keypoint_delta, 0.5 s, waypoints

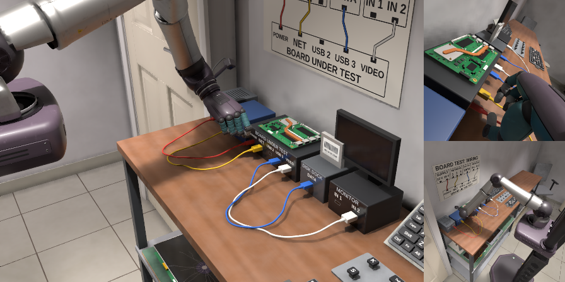R 47 583 1103, 26 96 -7, 53 -20 -82, 9, tips 18 29 107, 18 63 108, 7 43 68, -10 41 60, -22 41 54. Base. Camera 637, -2 47 88, 100 5 0

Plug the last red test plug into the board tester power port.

R512495425486483588479504594t500501500i500501500m499500506r500500504l501499505 B500500500
